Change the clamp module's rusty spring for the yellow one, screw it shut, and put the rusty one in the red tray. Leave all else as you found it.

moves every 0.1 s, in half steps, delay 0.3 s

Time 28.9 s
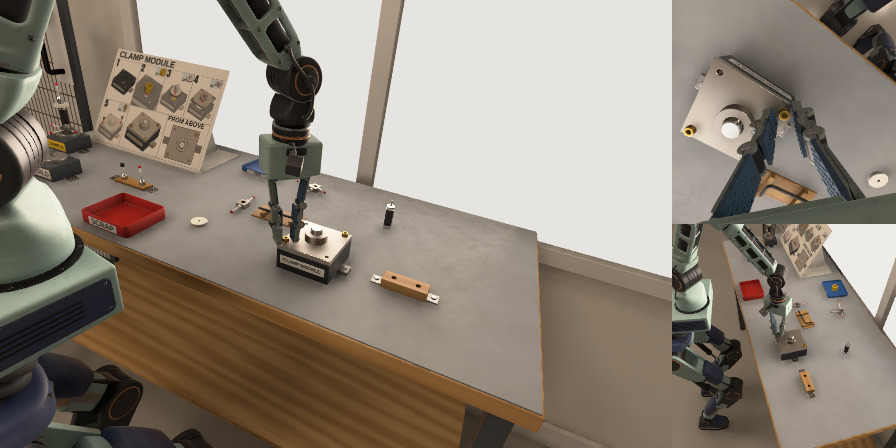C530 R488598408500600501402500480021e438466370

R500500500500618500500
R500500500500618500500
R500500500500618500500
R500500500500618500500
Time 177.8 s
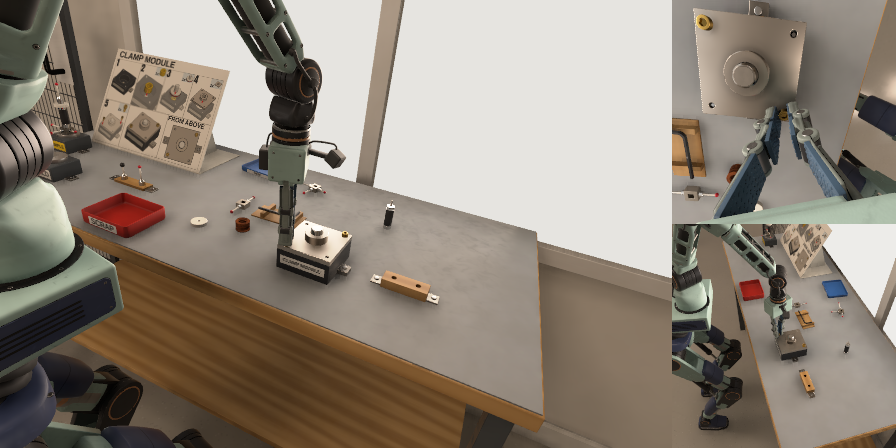C530 R489598410500600500496500400011e444468363

hold
R500500500500546500500
R500500500500590500500
R500500500500606500500
R500500500500608500500
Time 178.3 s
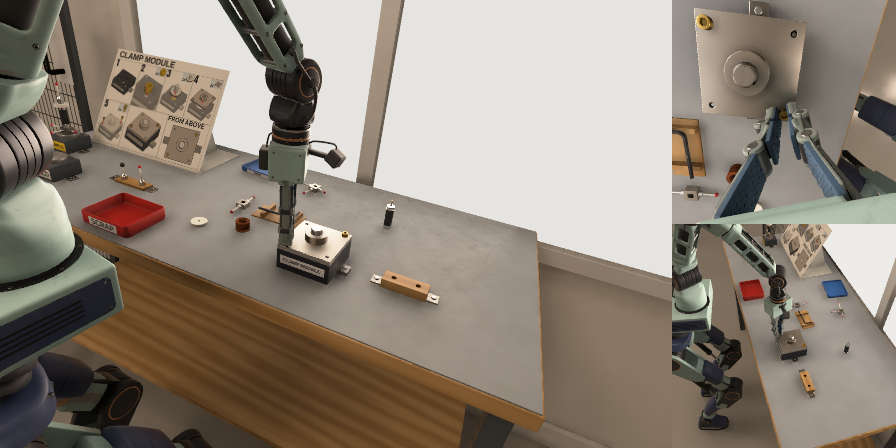C530 R489598410500600500491500400011e444468363

R501500502500608500500
R501502502500608500500
R501500502500606500500
R503500500500606500500
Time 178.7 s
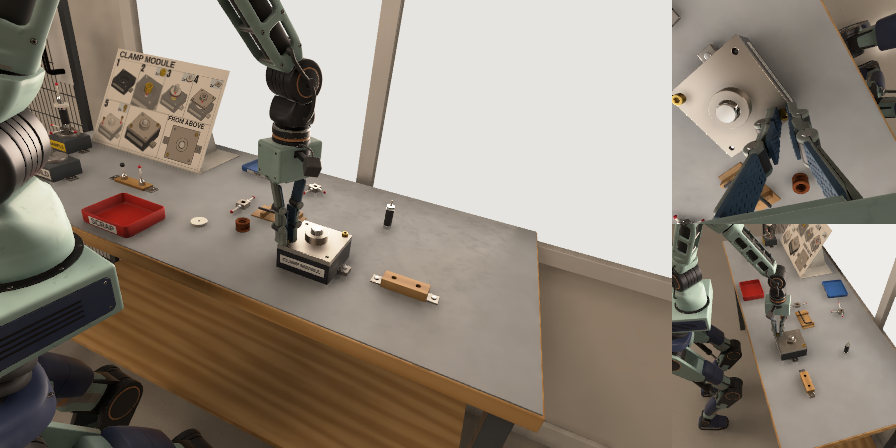C530 R489598408500600501422500438011e442467367

R503500500500606500500
R503500500500608500500
R503500500500608500500
R503500500499610498500
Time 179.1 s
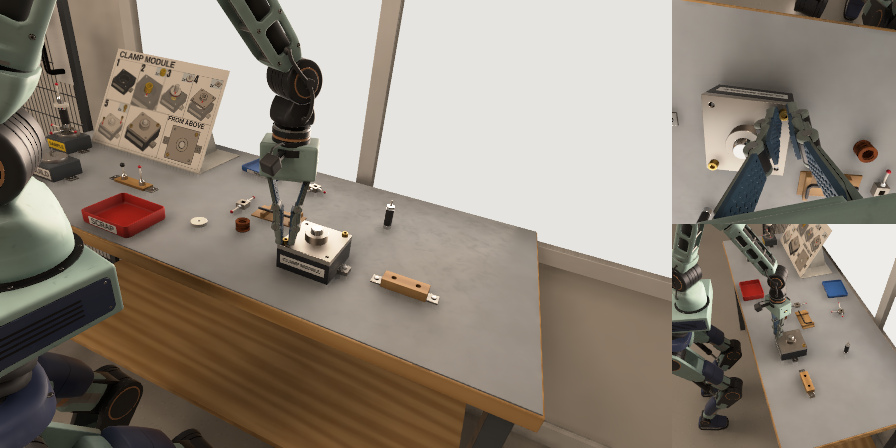C530 R488598408500600501401500514011e439466371

R503500500499608498500
R503500500500606500500
R503502500500608500500
R503502500499610498500
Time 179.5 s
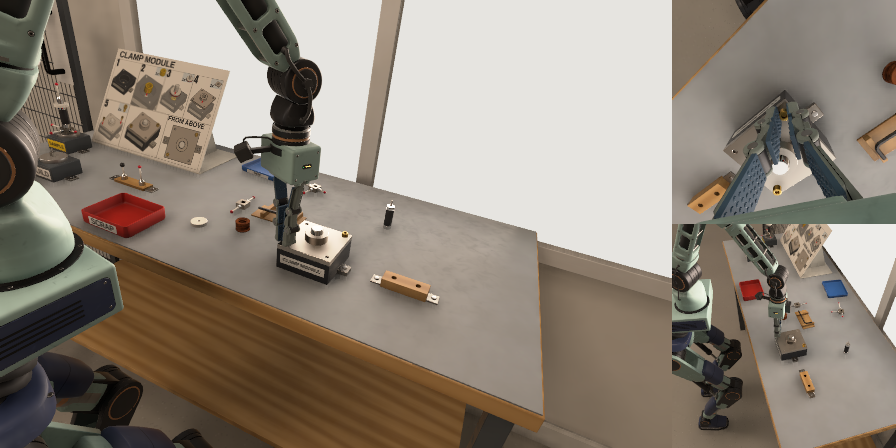C530 R487598408500600500443500582011e437466375

R503502500499608498500
R503500500500608500500e492502509
R503502500500608500500e492502509
R502502499499606498500e491500514
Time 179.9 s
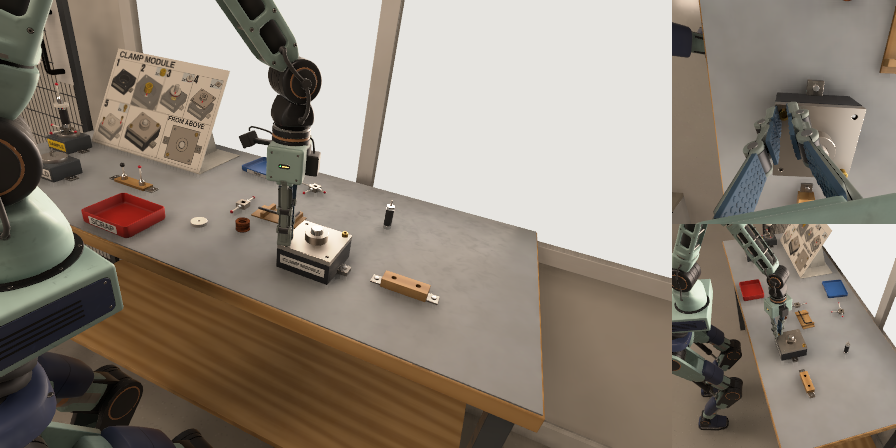C530 R486598408500600499521501598011e434466378

R502500499499608498500
R500500500500602500500
R500500503500562500500
R501500502500520500500
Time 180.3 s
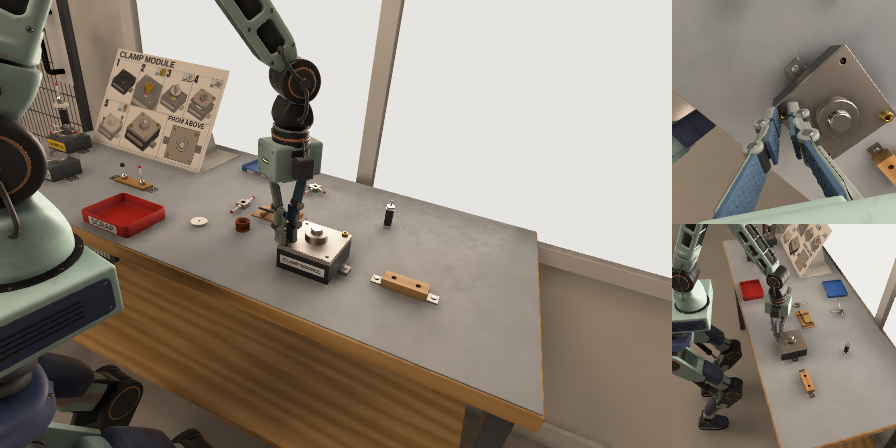C530 R486598409500600499585500552012e432467381

hold
hold
R501500502500500500514
hold
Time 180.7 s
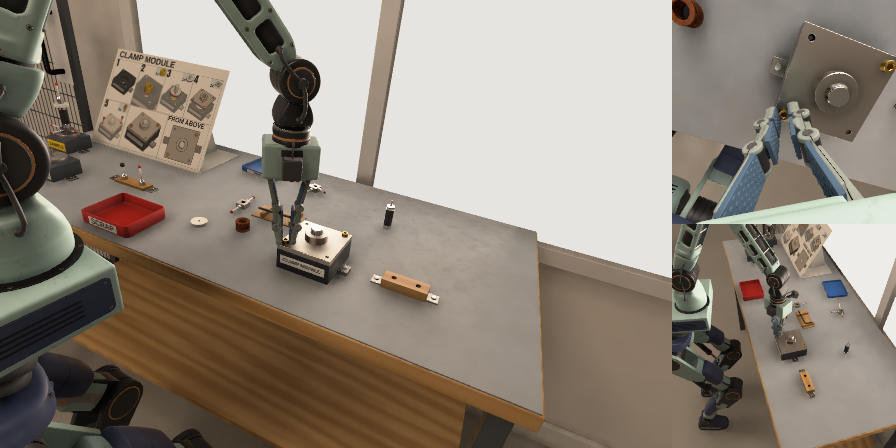C530 R486598410499600499599501516012e431467383

hold
hold
R499492498
R499478498
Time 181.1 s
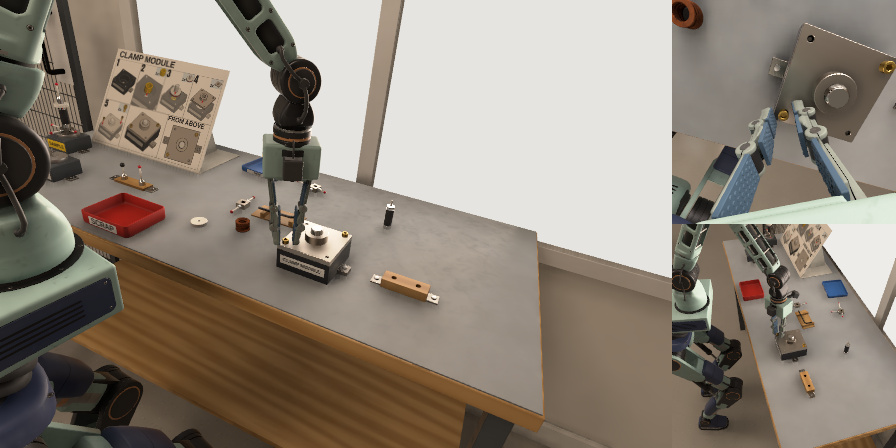C530 R487598410499600499599501516026e431467383

R490468510500492500508
R473470530500478500500
R456480551499470498514
R444490562500468500500
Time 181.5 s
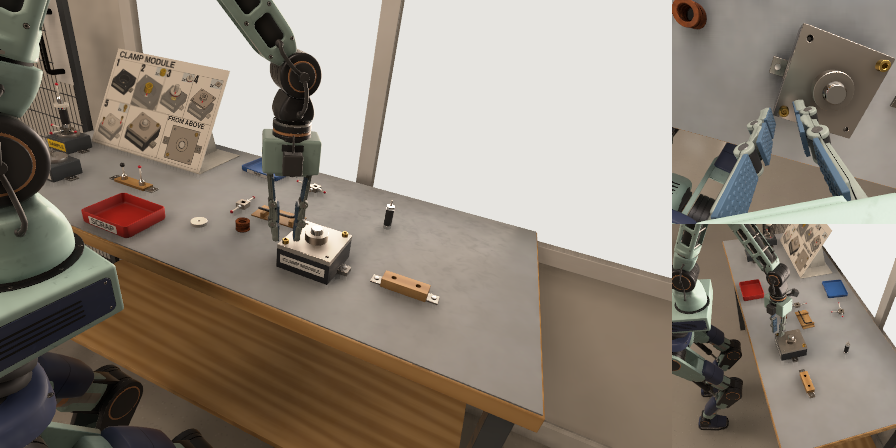C530 R486595410500600499599501517026e430466382

R442500566500468500510
R444508565500468500500
R442514566500466500500
R442522566501466502500
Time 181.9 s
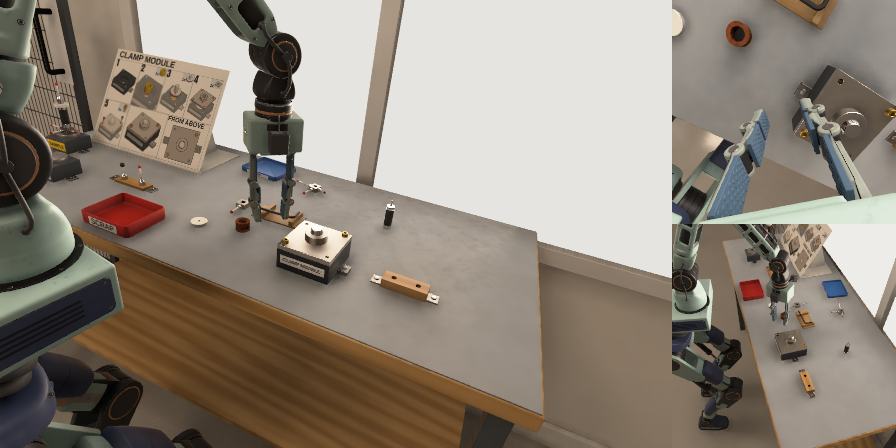C530 R476591421500600499593500538044e424464381

R451528557501466502500
R467534542501468502500
R479530526501476502500
hold
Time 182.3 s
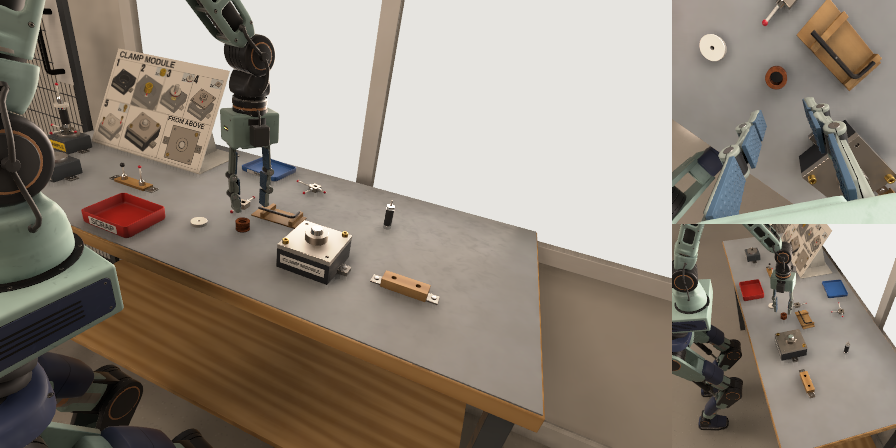C530 R463595435501600499580500560050e422465386

R498502501
R500498500502500499500
R500500500
hold
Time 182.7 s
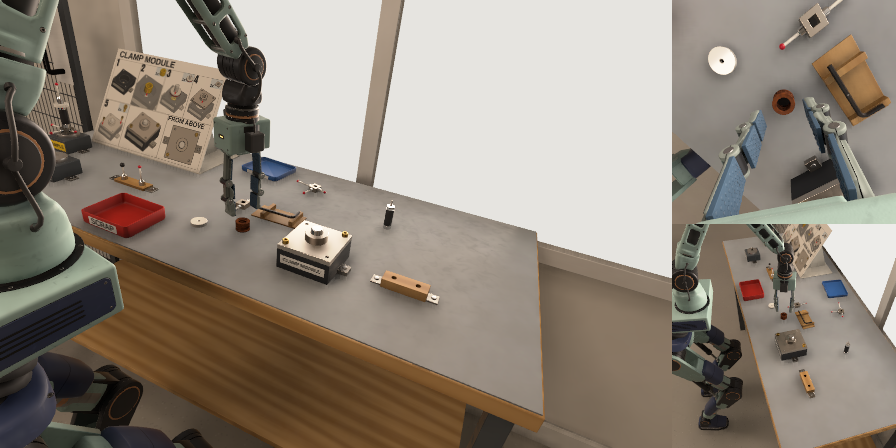C530 R460600440500600499571501571050e423468391

R500510500
R498526504
R496536505
R498534504
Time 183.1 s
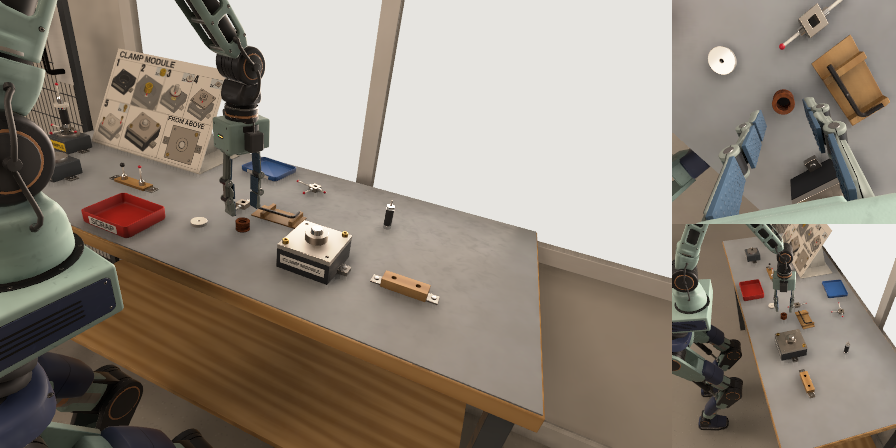C530 R460600440501600500570500571050e423468391

R500528500
R500520497
R499510498
hold
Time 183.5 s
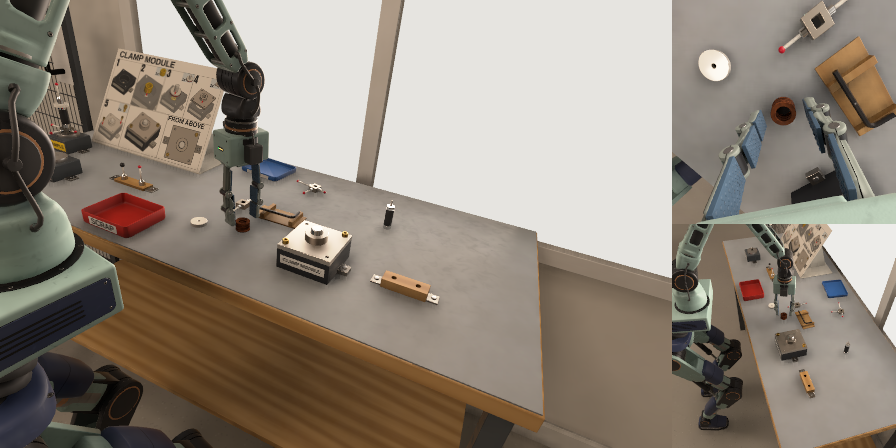C530 R459608441501600499570500571050e426471396

hold
R500500500500500500460
R500500500500500500460
R500500500500500500460
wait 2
R500500500500500500460
